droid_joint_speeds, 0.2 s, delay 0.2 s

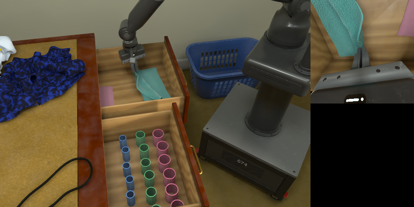R joints -35 65 -5 79 3 40 64, 603 336 71, -4 -8 -100, 54 84 -8, 3. Camera -87 1171 977, 39 -57 -73, -83 -56 0

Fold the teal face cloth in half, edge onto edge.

[0.00, 0.07, -0.07, 0.12, -0.14, -0.04, -0.15, 1.00]
